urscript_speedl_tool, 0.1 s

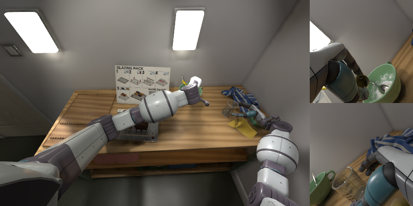R 575 656 550, -83 35 43, 46 -1 89, 82, tips 21 6 153, 34 109 155, 10 109 155. L 248 529 621, 3 85 52, -42 48 -77, 16, tips 21 -33 153, 23 -82 155, 9 -55 80. Base. Camera 727, 0 73 68, 100 0 0

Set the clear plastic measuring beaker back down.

speedl(in_tool([0.044, 0.004, -0.148, 0.00, 0.00, 0.00]), a=5) # right
rq_move(78) # right
set_thumb([0.000, 0.000, 0.000]) # right
set_index([0.000, 0.000, 0.000]) # right
set_middle([0.000, 0.000, 0.000]) # right
speedl(in_tool([-0.018, 0.164, -0.043, -0.10, 0.64, -0.94]), a=5) # left
rq_move(253) # left
set_thumb([0.000, 0.000, 0.000]) # left
set_index([0.000, 0.000, 0.000]) # left
set_middle([0.000, 0.000, 0.000]) # left
set_base([0.000, 0.000, 0.00])
